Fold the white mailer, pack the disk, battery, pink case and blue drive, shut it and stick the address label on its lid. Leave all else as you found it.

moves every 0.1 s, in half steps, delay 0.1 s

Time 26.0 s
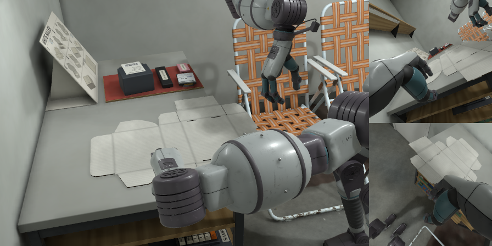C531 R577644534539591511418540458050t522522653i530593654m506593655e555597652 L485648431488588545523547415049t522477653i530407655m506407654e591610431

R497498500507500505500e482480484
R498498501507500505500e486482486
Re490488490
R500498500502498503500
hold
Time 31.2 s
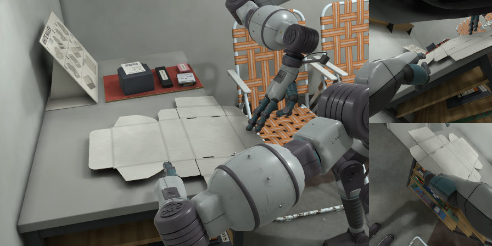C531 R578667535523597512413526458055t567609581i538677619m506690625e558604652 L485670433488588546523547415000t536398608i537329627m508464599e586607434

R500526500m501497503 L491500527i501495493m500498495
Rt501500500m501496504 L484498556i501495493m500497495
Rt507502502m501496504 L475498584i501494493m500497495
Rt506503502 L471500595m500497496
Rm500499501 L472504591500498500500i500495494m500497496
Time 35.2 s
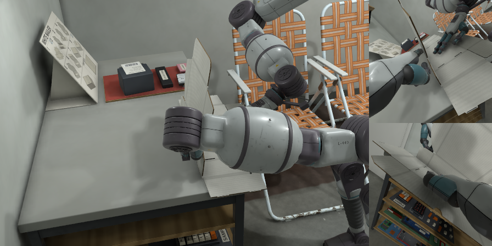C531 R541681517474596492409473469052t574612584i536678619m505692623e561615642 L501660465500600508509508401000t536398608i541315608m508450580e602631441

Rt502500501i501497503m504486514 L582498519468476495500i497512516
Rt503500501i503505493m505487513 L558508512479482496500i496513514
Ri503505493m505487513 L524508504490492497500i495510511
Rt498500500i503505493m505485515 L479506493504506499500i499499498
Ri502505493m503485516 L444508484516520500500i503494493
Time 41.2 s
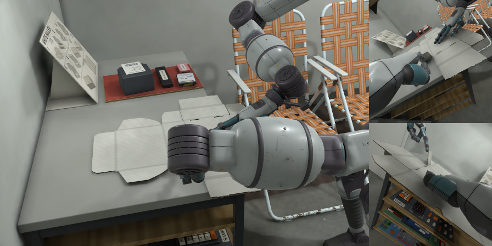C531 R541681517474596492409473470053t575613584i538680617m506692623e561615642 L497661439500600509516509402000t536398608i530333629m508450580e606619423

Ri502505492m502485515 L437566520i506491491
Rt502500501i500501499 L453548537i502493492
Ri499500500m502485516 L473532552
Rt499500500i499499502 L487520554
Ri499497504m501485516 L497514548i499497498
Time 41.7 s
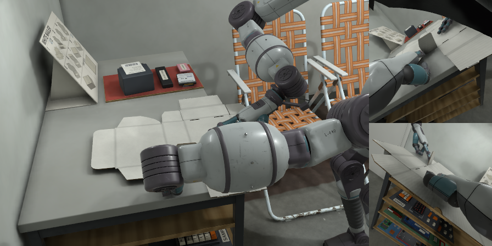C531 R541682517474596492409473470055t575612585i538682614m506693622e561615642 L485674447500600509515509402000t536398608i538325622m508450580e591615435

Ri500496504m502485516 L509498537501504502500i500496496
Rt501500500i500499501 L521478524504510502500t501501499i500496495
Rt502500500i501505493m503485516 L530460515503516500500i501498497
Rt503501501m503485516 L533452510499522498500t500500499i502499499
Ri500505493 L533454510492522499500i502502502
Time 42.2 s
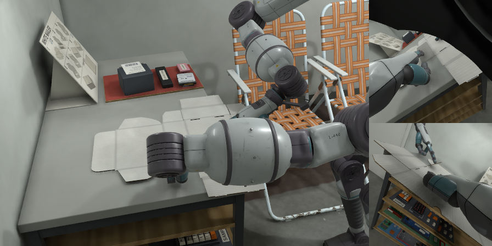C531 R541682517474596492409473470055t575612584i538681615m506692622e561615642 L489669454499599510508510401000t537398607i537320616m508450580e595619435

Rt498500500i500500499m503485516 L531458506486516498500i500503503
Rt497499499i499497504m503485516 L524472504486508498500
Rt498499499i499495507
Ri499495507m502485516 L501500502
Rt502500501
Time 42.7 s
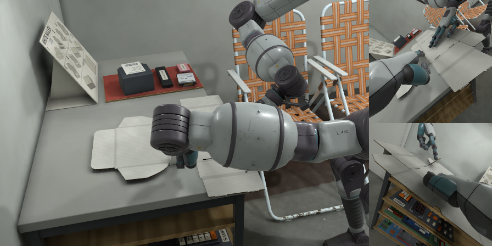C531 R541682517474596492409473470055t574612584i538680616m507693622e561615642 L495661455500600502498502400000t536398607i538323619m508450580e598619431

Ri500497503m501485516 L497502500499500498500
Rt499500500i501498502
Ri501499501
Ri501496503
Rt501500500i501495505 L489510496506498501500
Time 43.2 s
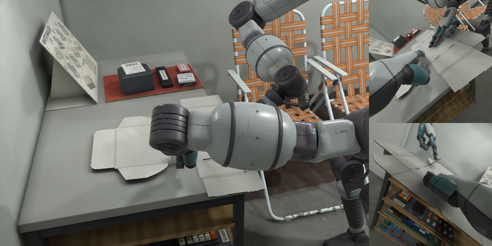C531 R541682517474596492409473470054t573612584i538679617m506693622e561615642 L495661455500600501498501400000t536398607i538323619m508450580e598619431

Rt502500500i501494506 L472528494514494499500
Rt503501500i500494507 L464542490518492501500
Ri500494508 L466546489516490500500
Rt498500500i499495507m501486515 L479528473511490501500i499501502
Ri499495507 L497502451i499502504
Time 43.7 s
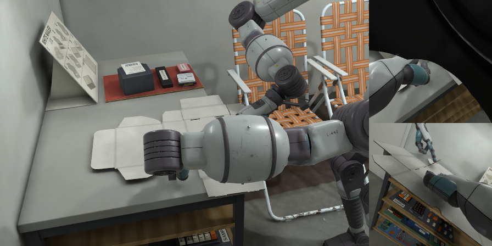C531 R541681517474596492409472470052t576612584i538677619m506692624e561615642 L489668454500599513504513401000t536398607i538323619m508450580e594618435

R502510503 L519476434497496500500i499501502
R501492502t501500500i498495506m501488513 L539460436492494499500i500500499
R499470506508498484500t502500500i499502497m501490510 L558448454486488498500i501497496e576520435
R500448513508496481500t503500500i500505493m501494506e478454515 L579434473483482498500i501494493e597528429
R499428521508492481500i501505493m501499500e474438526 L594422489479478496500e604526428
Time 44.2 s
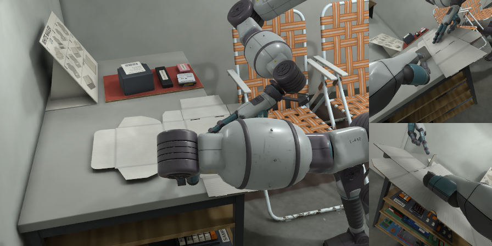C531 R541677518478597493408477468047t575612584i536675623m507685631e560613643 L497660440500600507511507401000t536398607i537324622m508450580e601618426

R499408531510486477500t498500500i501506493m500505495e471418538 L610422494478474495500
R498396542513482472500t497500499i501505493m499506494e474402548 L620430497478470492500i500501500
R498382545515478468500i501504494e477390549 L630440507482464494500i500502502
R500380546515478468500t501500500i501502497m499502498e482390545 L639454520487460493500i500502503
R501386543515478468500e484398538 L645476535492456493500
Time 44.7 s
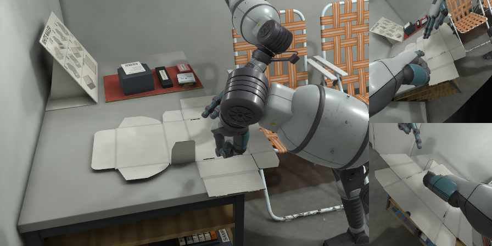C531 R541653527499600502411500454051t573612584i537678619m506689627e554593653 L527642439504599489537488408000t536398607i538322618m508450580e629622408

R499396537513480472500t503500501e490410529 L644486544495456494500
R497434525508488481500i500503496 L639496550498456494500i500500499
R497470510504496492500t498500500 L624494547498460497500i500498498e613506485
L579500532499474496500i500497496
R497500500502500499500i500501498 L531500514
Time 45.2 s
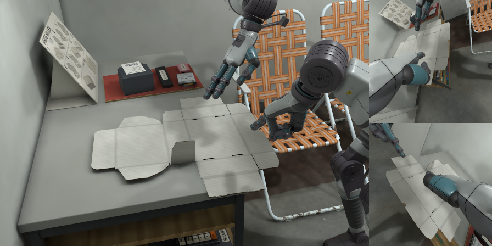C531 R542635534514599509418516445052t575612584i538679617m506690626e552576660 L561639451511598486567482428000t536398607i538322619m508450580e662625400

Rt501500500 Li500501500
R497504500t502500500 Li500502502
Rt503500501i501503496 Li500502503
hold
Rt498500499 Li500501501
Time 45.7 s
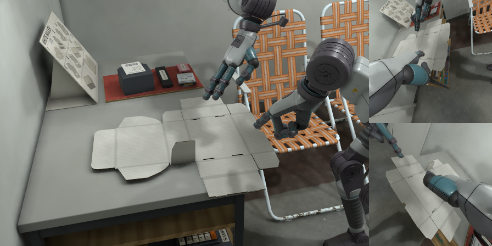C531 R542635534514599510418517445052t576612585i538678619m506690626e552576659 L562638451513598487568482429000t536398607i538322619m508450580e665625400

Ri500502497 L501500502i500500499
R500502500 L501500502i500497496
Rt500499500 Li501495493
Rt502500501 L502500499
Ri500503496
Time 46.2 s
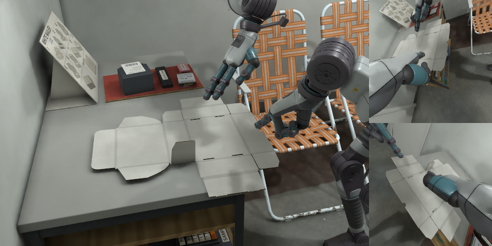C531 R542635534514599510418517445052t574612584i538678619m506690626e552576659 L563638451513598487568482429000t536398607i538322619m508450580e665625400

Rt499500500 Li500497496
R496500498500494500500t511485514i495471526m500443528 L508510507504498505500
R486500496498486501500t512464535i492444537m500434529 L521530517509496511500
R477500490497478502500t495443553i493445532m500440519 L535548528514494517500e595516514
R470498488494470502500t457433554i497463513m500474502 L541558536517492522500e615518519
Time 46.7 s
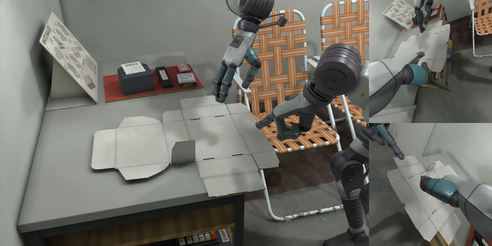C531 R540636533513599510422517440026t587590607i532641649m506634654e552576659 L565642454508599491570488430000t536398607i538321618m508450580e670627400

R465496485494466502500t435442536i499482502m500490500 L541560539519490524500e621524534
R460500485494464502500i500488500m500493500 L542566543520490525500e626538556
R458500485492460503500i500490500m500491500 L540564545521490527500e630542573
R458504485492458503500i500490500m500489500 L544572549522490528500e633544591
R455500485491456505500t498499500i500489500m500489500 L546572555524490530500e636536601
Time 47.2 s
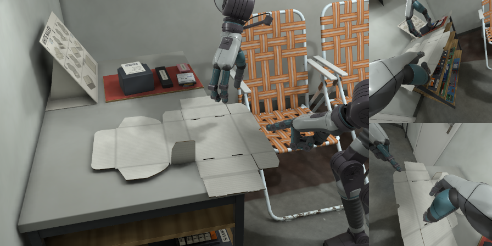C531 R531636529508599509444512418067t522523653i530608655m506612655e552573661 L574658465488599508575515436000t536398607i538321618m508450580e700634411

R454500483491454505500i500489500m500489500 L548578561524490530500e635516597
R452502482491452502500i500490500m500489500 L545584566525488531500i500499498e625506597
R451504480491452502500i500495500m500489500 L539588569525488531500e606504595
R455508482492456503500i500497500m500495500 L529590566522488528500e578508586
R460514485492460503500t500499500m499500500 L514584560517490522500i501497496e543512568
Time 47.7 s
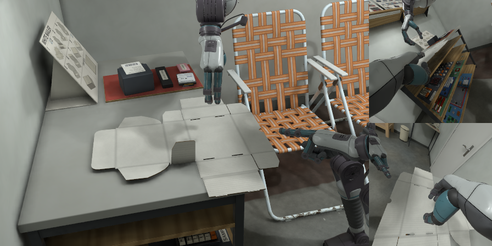C531 R518636524502600504482504402052t521523653i530595655m506595655e550572658 L584677481461588526573547450000t536398607i537323620m508450580e731639435

R466526486494466502500t500507499i500493499m500499499 L497576551511494514500e510524551
R471542490497474502500t500499500i500499500m500499500 L480564539506498508500e483532539
R483560491498484501500t500505500i500496500m500496500 L470554529i500498497
R489568493498490501500t500497500i500503500m500499500 L460540524501500502500
R495576497t500498500i500502500 L452526523
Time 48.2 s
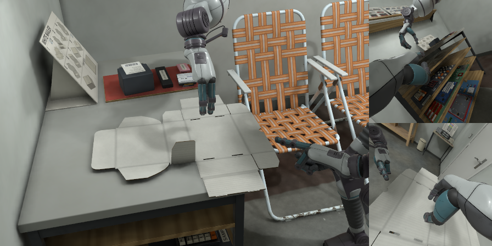C531 R511645521500600500505500400046t521526653i530591655m506593654e548577651 L581694492452582530570557456000t536398607i538321618m508450580e733645448

R496572498 L445512521
R499566498e503526490 L447504519
R500558500e502520493 L458502515
R499540498 L478500507
R500530500
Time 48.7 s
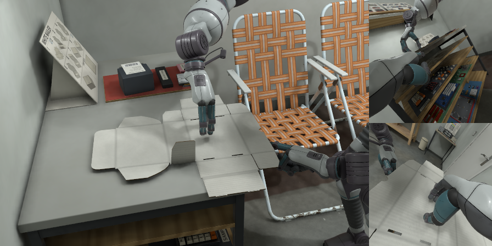C531 R511662521500600500507500400049t521523653i530593655m506593654e548586648 L568697497452582530570557456000t536398607i538322619m508450580e722653452

R502522499
R501522502
hold
hold
Rt501500501i500502501
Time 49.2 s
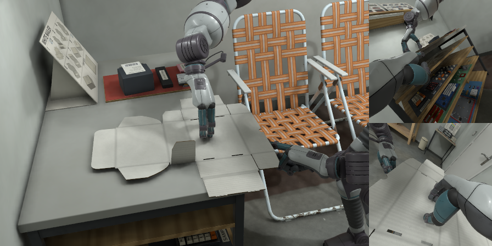C531 R511664520499600500507500400050t521523653i530592654m506593654e549587648 L569697497452582530570557456000t536398607i538322619m508450580e721653452

hold
R501522502 L494500499
hold
L494500499
Ri500503500
Ri500504500
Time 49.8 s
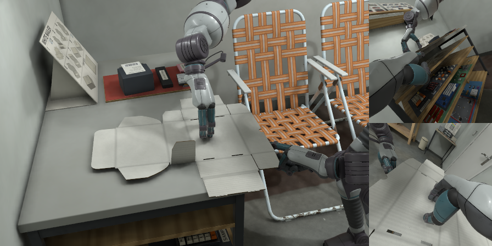C531 R510663520499600500507500400050t521523653i530592654m506593654e549587647 L568697497452582530570557456000t536398607i538322619m508450580e720654452

hold
Ri500504501
L498478497498504497500
L498448491494508492500
Ri500505501 L491414482488516484500e464496455
L480396472483524475500i501495493e423496426
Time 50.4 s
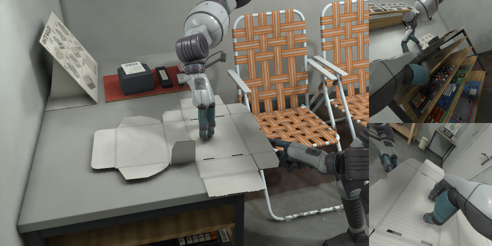C531 R510663520499600500507500400049t521523653i530592654m506593654e549587647 L569690496456585529570553452000t536398607i538323620m508450580e718653448

L461392467479528473500i501495493e380504426
L446404464478530472500i500494493e351516450
L437418466476530473500e332524478
Ri501506501 L431432465473528473500i495494493e321524499
Rt501499500 L428444468473526473500i492494492e319510503
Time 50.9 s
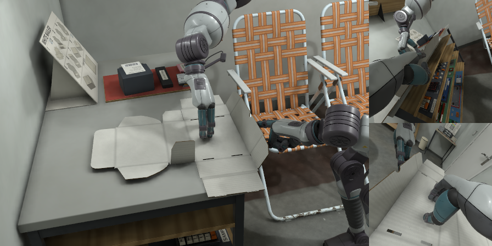C531 R510663520499600500507500400050t521523653i530592655m506593654e549587647 L561670488480596519565528429000t536398607i540326623m508450580e691655437

L424452468472524474500i489495492e323486482
L421458471467524475500i488495492e328460463
L422468472465522475500i489495492e333450469
L426474477464520477500i494495492e348450482
L438482486465516479500i500495493e375444477
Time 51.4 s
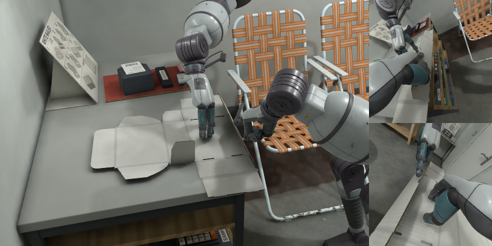C531 R510663520499600499506500400050t522523653i530593655m506593654e549587647 L545659480502600493548493413000t536398607i533321618m508450580e649651432

L454488493473510486500i506495493e410446474
Ri500506501 L473496496485504491500i510495493e455466482
Li509496493
Rt500498501 L496506501i505496493
Li498500499
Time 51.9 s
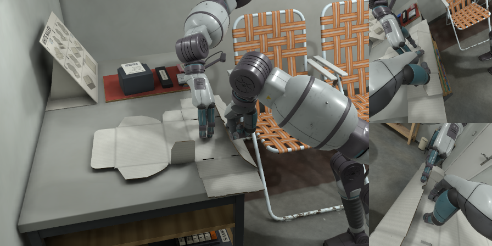C531 R510663520499600499507499400050t521523653i530592655m506593654e549587648 L536655477511596475538473411000t536398607i545316609m508450580e630641428

Ri501507501 Li489504506
Li485510513
Li485512515
Ri501507500 Li485512514
L495506494497496500500i486511512
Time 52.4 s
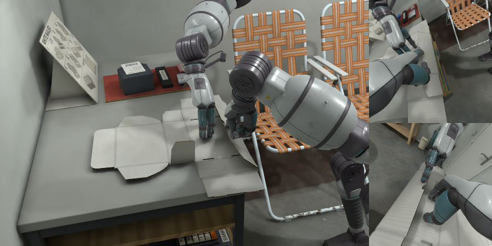C531 R510663521499600500506500400049t521524654i530593655m506593654e549587647 L537655477511596476537473411000t536398607i539319614m508450580e630641428

Rt500496500 L495508494i488510511
Rt501496500i500504500 Li491510511
Ri500503500 L503510495500490500500i494511511e516498488
L524514499512484506500i497511511e555510479
Rt501498500 L548522503526478513500i501507506e603520469
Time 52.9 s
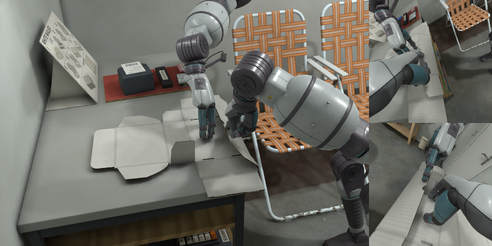C531 R510664520499600500507500400051t521523653i530595654m506593654e549587647 L537655478509597478537476410000t536398607i534324621m508450580e631641427

Rt501504500i499498500m500499500 L570534511533474520500i506501501e648516454
Rt501510499i499494500m500497500 L582538517537472521500i511493492e673498445
Rt501516498i499491499m500496499 L581540522535472521500i511489487e676498465
L570540521531474519500i507489486
Rt501509499i500493500 L552532497517482512500i499493491
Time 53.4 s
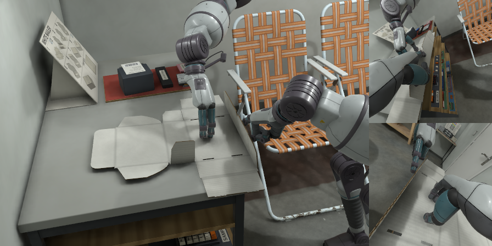C531 R511664520499600500507500400046t521526653i530594654m506591654e549587647 L553662482495600505556507418000t536398607i543324620m508450580e666643417

Rt501501500i500497500m500501500 L536516461500492500500i494501502
Rt500497501i500499501m500502501 L524500425487498490500i492505507
Rt500495501i500501501 L523494403481502482500
Rt500494501m500502501 L522490393475502479500e489442437
Ri500503501 L522488396474502477500e485442443
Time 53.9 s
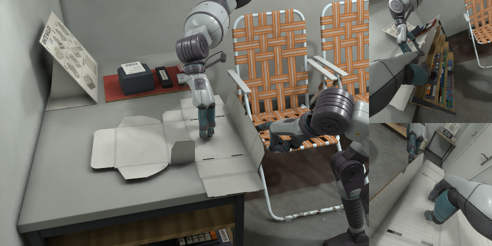C531 R511664520499600499507499400038t522531652i529588654m506591654e549588647 L564664468497600502562504422000t536398607i538322619m508450580e681634408

Rt500494501 L520490413477502480500e486450453
Ri500504500 L514492428481502482500e487456462
L511500456487502487500e490474477
Rt500493501m500501500 L502500480
Ri500504501
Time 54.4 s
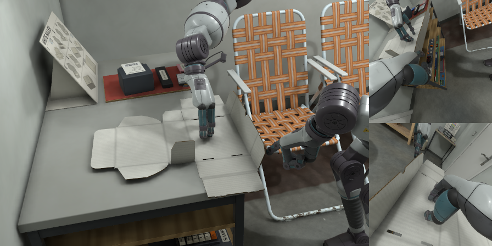C531 R511664520499600499507499400039t522531652i529589654m506592654e549588647 L569662449510599487561484422000t536398607i537323619m508450580e679626400

L497500500
hold
L488498497499500498500
L465490492498504497500
L437480488495508497500
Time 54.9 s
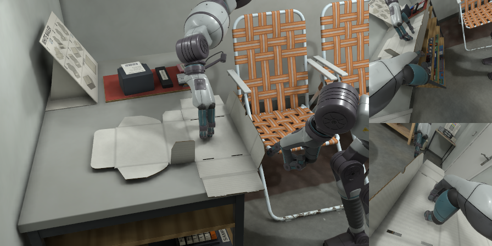C531 R511664520499600499507499400040t522531652i529589654m506592654e549588647 L568661449511598486560482422000t536398607i537323619m508450580e676626400

L415470493491512495500
L409466508488516492500
L413464526487518490500
L424468545485518491500i499498498
L438472567483516491500i498496496
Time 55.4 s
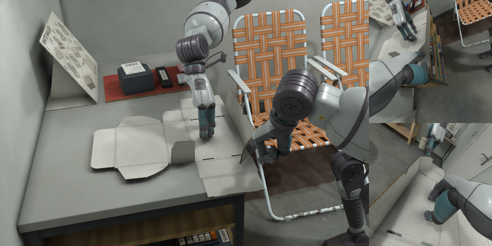C531 R511664520499600499507499400040t522530652i529589654m506592654e549588647 L550654449514596477549473417000t536398607i538324621m508450580e652626402

L457476580480514491500i498496495
L486480585480512491500i499496495e412478521
L510490577480510491500i501498496e438460498
L525500557484508492500i503500499e464456483
L528510539489506496500i504503502e481464482
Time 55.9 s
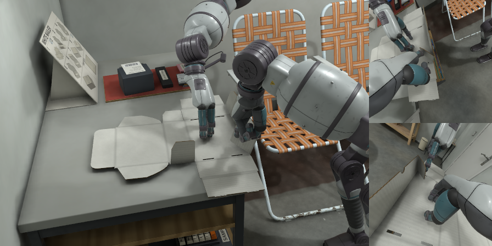C531 R511664520499600499507499400040t522531652i529589654m506593654e549588647 L544648468519588457536453419000t536398607i536320616m508450580e626620408

L528514526495504497500i505505506e494474482
L522512518496502495500i504506508e498486491
Li503505507
Li501505507
Li499501502
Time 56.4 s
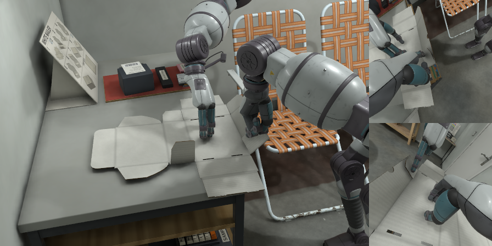C531 R511664520499600499507499400040t522531652i529589654m506593654e549587647 L549650473520586452533449421000t536398607i540326623m508450580e625616406

L493498495i497498498
L480486488i495494493
L468464479i495494493e477470490
L469440471i497495493e473442476
L480422465498500501500i501495493e482436468
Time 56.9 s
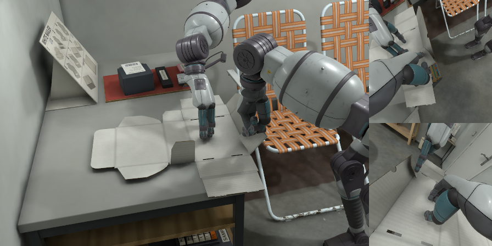C531 R511664520499600499507499400040t522530652i529589654m506593654e549588647 L546647471520586453532449421000t536398607i535322619m508450580e623614405

L496424460501496504500i504497495e505438461
L518444455506488508500i504498497e543454451
L547476440514474517500
L567506434519466524500
L576522432518464526500i501498497
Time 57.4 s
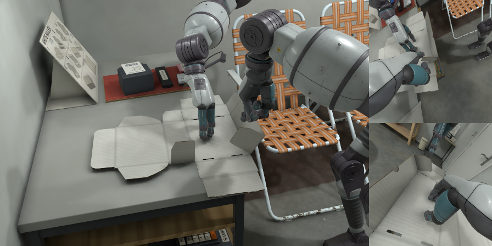C531 R510664520500600499507499400040t522531652i530589654m506593654e549587647 L548631460518589457542454422000t536398607i537321618m508450580e629600394

L572526440518464526500
L569530448518464526500
L563536460520466525500
L559542468518466526500
L554548475518466526500
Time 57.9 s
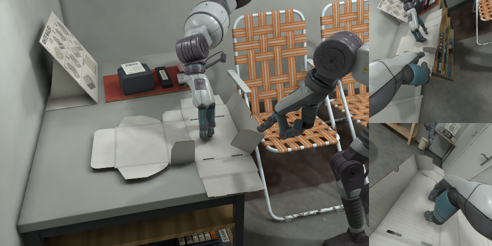C531 R511664520499600499507499400040t522530652i529589654m506593654e549587647 L566638447507597476573479435000t536398607i538322619m508450580e672586379

L544552488517470525500
L533556500516472523500
L528560506515474522500
L526562507516474520500
L526564513516476520500
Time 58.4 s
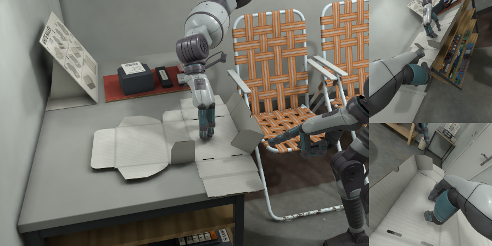C531 R511664520499600499507499400040t522530652i529589654m506593654e549587647 L576650445491599489590503456000t536398607i538322619m508450580e692563375

L521566519513476520500
L517566522512476518500
L516568523513474520500e515558509
L513584523515472522500e525594521
L510606528516470523500e544638539
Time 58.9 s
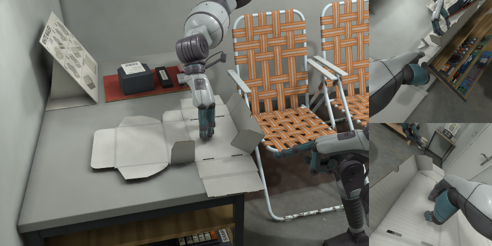C531 R511664520499600499507499400040t522530652i529589654m506593654e549588647 L581666450476597498595523478000t536398607i538322619m508450580e695568377

L503610523512476518500e548646551
L494596512506486511500e533614545
L490564503
L493532501
hold
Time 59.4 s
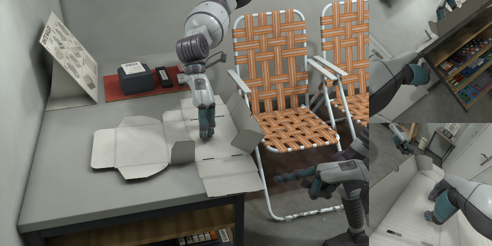C531 R511664520499600499507499400040t522530652i529589654m506593654e549588647 L580689454464593502593536496000t536398607i538322619m508450580e703596386

hold
hold
hold
R497502500500500500500
hold
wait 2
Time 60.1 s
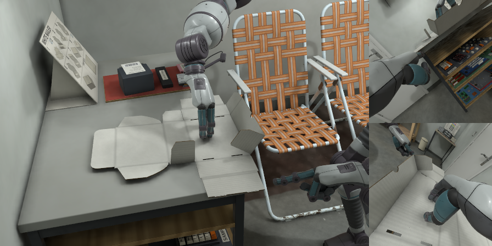C531 R510663520500600499507499400046t522526653i529592655m506593654e549588647 L580689454465593501593536496000t536398607i538322619m508450580e703596386

hold
R500500500
hold
hold
hold
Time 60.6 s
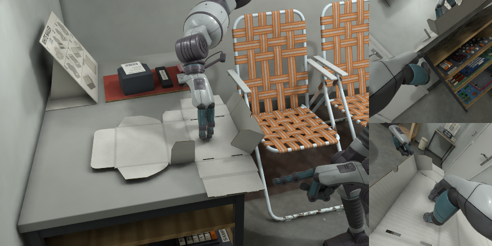C531 R510663520499600499507499400048t522524653i529592655m506593654e549587647 L580689454465593501593536496000t536398607i538322619m508450580e703596386

L473500496
Rt500499500i500501500m500501500 L447500494
Rt500497500i500502500m500502500 L430498492
Ri500503500 L439494490500502500500
L462468487499508496500
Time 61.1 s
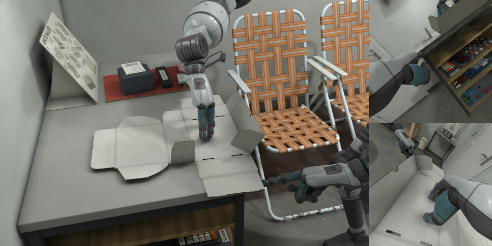C531 R510663520499600499507499400051t522523653i529594655m506594654e549587647 L570689453465594501593535496000t536398607i538321618m508450580e699601387

L485438484499516493500
L485424481498522488500
Rt500499500 L482428481499528486500i497494493e467406462
L482434481499530486500i498495493e474418470
Ri501499500 L482438486500530490500i498495493e475432479
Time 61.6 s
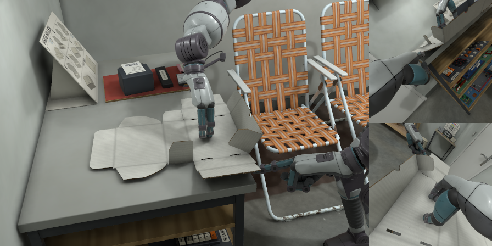C531 R510663520499600499506499400053t522522653i529596655m506595654e549587647 L565675449472596505593529478000t536398607i537321618m508450580e691586380

Rt499498500 L482448494499530493500i501495493e475448484
L480454498499528493500i503497495e474464490
L480460501498526491500i505499497e477480493
Rt499499501 L477458500498528491500i506500499e476488496
L471458508497532492500i505506507e466504499
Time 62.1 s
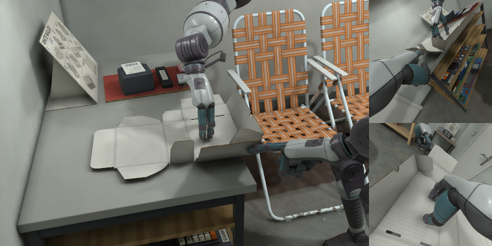C531 R510663520499600499507499400054t521520653i530595655m506595654e549587647 L561663448480598508587521456000t536398607i539318613m508450580e685575376

L462456513495538491500i502510512e452516500
Rt500501500 L456458522495540491500i498510512
L450458534495540491500i494507509
L450462550494540489500i491501502
Rt501502499 L454470557494534492500i491494494
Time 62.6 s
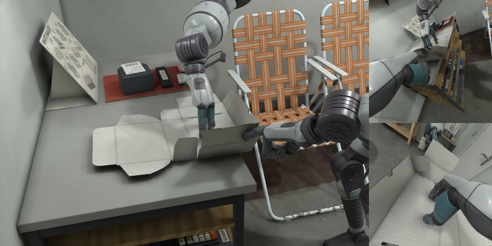C531 R510663520499600499507499400055t521520654i530595655m506595654e549587647 L551652453490599509570513429000t536398607i537330628m508450580e673579377

L460478552495526494500i494489487
L476490534496514495500i500491489
L490496510i508495493
L503500475i515496493
Ri499501500 L508498443i515498495
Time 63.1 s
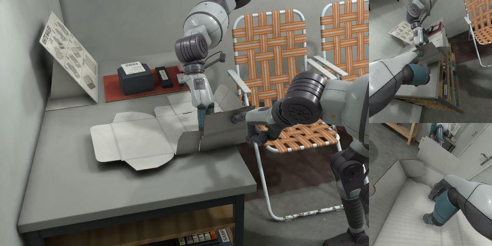C531 R510663520499600499507499400053t521521653i530595655m506595654e549588647 L545648461495600507558508419000t536398607i535321617m508450580e658588381

L512498409i513500498
L516498388i504503504e548456483
Rt500499501 L516494382500500500500i494504507
R500498500 L515484396499502498500i488504507
R504482505 L506466437491504495500i491501503
